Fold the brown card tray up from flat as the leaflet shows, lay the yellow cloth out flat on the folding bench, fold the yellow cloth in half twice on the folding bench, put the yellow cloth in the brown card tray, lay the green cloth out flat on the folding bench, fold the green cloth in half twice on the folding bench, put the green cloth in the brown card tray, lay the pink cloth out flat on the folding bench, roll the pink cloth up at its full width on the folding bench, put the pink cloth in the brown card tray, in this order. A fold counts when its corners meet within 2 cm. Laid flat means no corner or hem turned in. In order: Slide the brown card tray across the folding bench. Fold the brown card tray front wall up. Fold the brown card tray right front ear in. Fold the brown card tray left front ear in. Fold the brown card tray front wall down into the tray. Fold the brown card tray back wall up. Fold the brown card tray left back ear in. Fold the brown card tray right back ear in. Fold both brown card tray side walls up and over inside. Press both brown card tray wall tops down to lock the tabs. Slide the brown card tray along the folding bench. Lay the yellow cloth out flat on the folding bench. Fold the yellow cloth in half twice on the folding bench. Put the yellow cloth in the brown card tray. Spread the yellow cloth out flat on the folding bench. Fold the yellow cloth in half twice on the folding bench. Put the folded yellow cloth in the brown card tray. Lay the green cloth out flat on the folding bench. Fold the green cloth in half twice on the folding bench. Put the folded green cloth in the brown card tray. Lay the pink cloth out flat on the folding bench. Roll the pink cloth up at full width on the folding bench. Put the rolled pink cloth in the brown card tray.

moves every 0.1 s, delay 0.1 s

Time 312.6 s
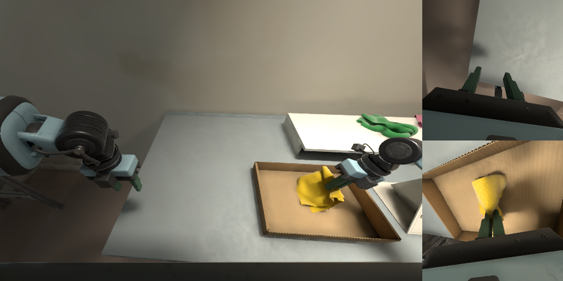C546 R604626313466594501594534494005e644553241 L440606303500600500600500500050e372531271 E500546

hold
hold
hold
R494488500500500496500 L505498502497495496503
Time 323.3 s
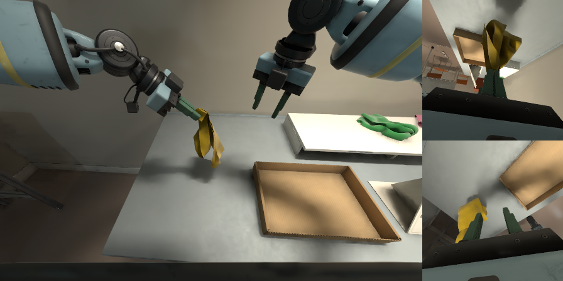C546 R537561336489599507583513446045e604529292 L491563336567574506498493600002e395512285 E500546

R506509498503484504500 L490483502502498515500
R506507498504484504500 L491480501502499514500e514480493
R506507499504485504500 L490479501503499515500e512485496
R506508498503485504500 L490480501503499515500e512488497
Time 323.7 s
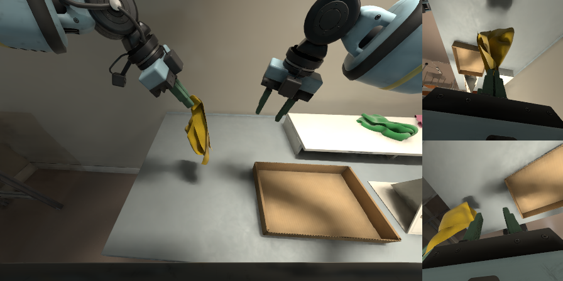C546 R540565335480598509593522469045e610533289 L486555337548587510498489599002e402500281 E500546

R505505498503484505500 L491478503503498514500e514487498
R506510497503484504500 L490483502502498515500e514492500
R506505498504484504500 L491478502503499515500e515490499
R506509497503484504500 L490481501502499514500e514493501
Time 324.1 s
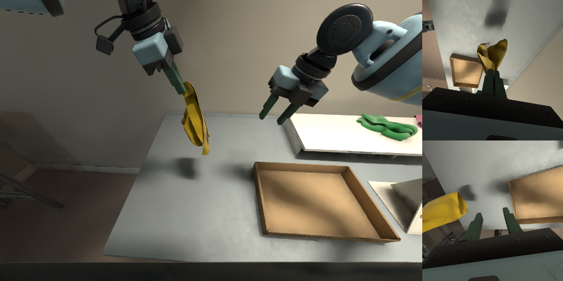C546 R542568335472596508596529493045e615537286 L482546338527595515498485599002e407495280 E500546

R506506498504484505500e509513493 L494486500502499508500e509494499
R507509498503484504500 L498497500e503499500
R507509498503484504500
R506506498504484504500 L500499500500500500500
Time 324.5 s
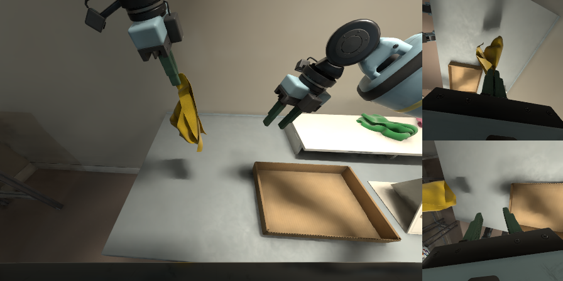C546 R545571334464593505592535519045e619543283 L480541338517597517499482598002e411493280 E500546

R506507497504484504500
R505507497504484505500
R500509499507487506500
R493512501510489508500
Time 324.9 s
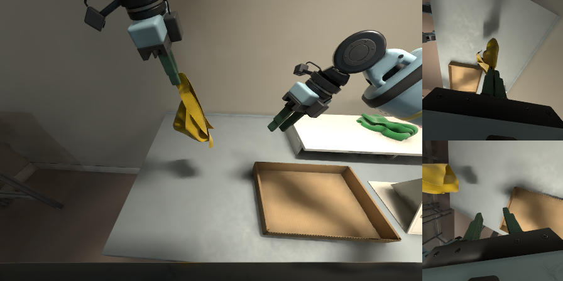C546 R547574333456590501582539543045e623547280 L480541338517597517499483598002e411493280 E500546

R491512501511490509500
R492512500511491509504
R492512499511490510500
R491512500511490510497
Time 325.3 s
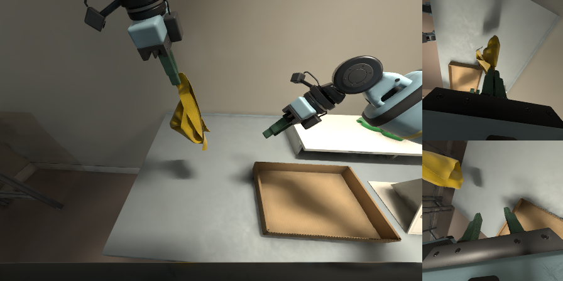C546 R544580333444582508568540561049e626553275 L480541338517597517499483598002e411493280 E500546

R491512500511490509500
R491511499512491509500
R491511499512491510500
R492511499511490510500e504512491
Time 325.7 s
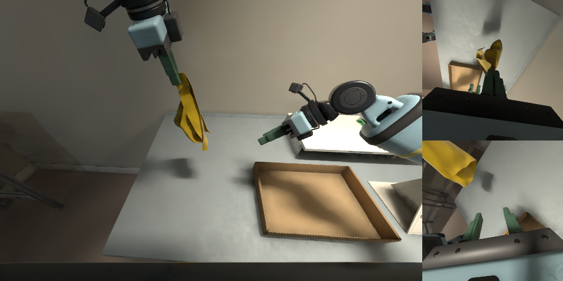C546 R539585332431571513552536577046e629560271 L480541338517597517499483598002e411493280 E500546

R491512499511490509500e502512492
R491513499511490509505e500515493
R491512498511490510500
R492512498511490510500
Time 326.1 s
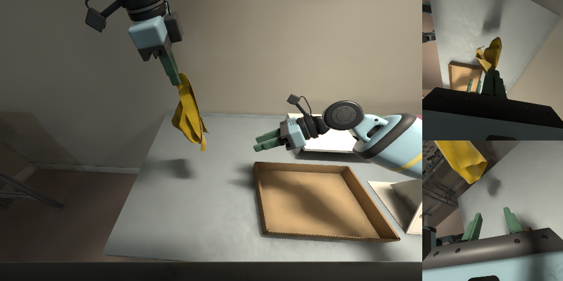C546 R536591332420559512534528590051e630566268 L480541338517597517499483598002e411493280 E500546

R492511498512490509497
R492511498512490509500
R492511498511490510500
R492511499511490510500
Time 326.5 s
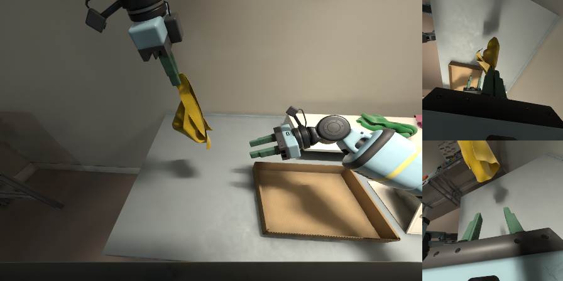C546 R532595331411544508516515597048e628575266 L480541338517597517499483598002e411493280 E500546

R493511499512490509500
R493511498511491509500
R495507498506495506500
R498502499502498502505
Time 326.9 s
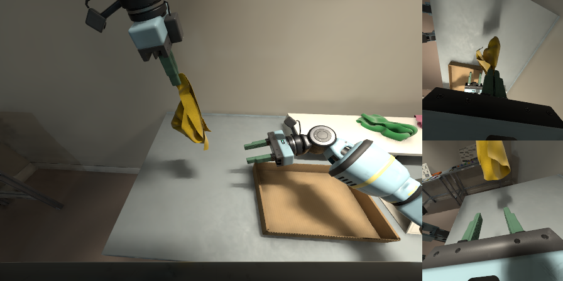C546 R529600330405531501501501600048e623584265 L480541338517597517499483598002e411493280 E500546

L500500500
hold
R500500500500500499497
hold
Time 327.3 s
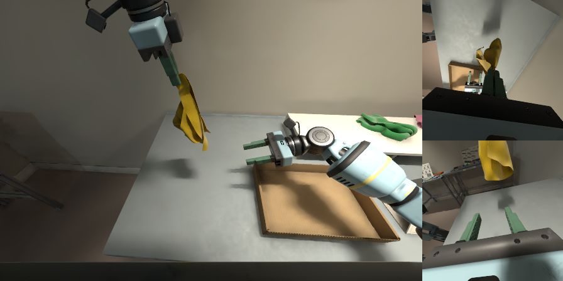C546 R529600330405530500500500600053e623585265 L480541338517597517499483598002e411493280 E500546

hold
hold
hold
hold
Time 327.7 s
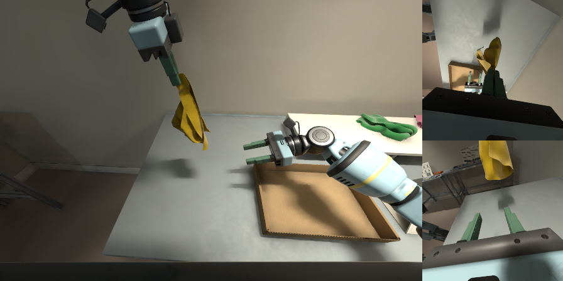C546 R529600330405531500500500600050e623585265 L480541338517597517499483598002e411493280 E500546

hold
hold
hold
hold
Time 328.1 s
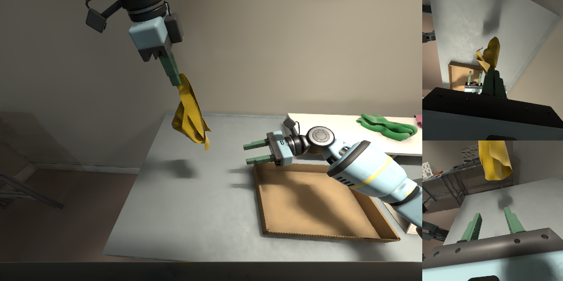C546 R529600330405531500500500600050e623585265 L480541338517597517499483598002e411493280 E500546

hold
hold
R499499501500500501503 L501500498499494499500e498503502
R497498501 L502500495498487498500e497504502
R496498501500500502495 L502501493498485498500e499500499
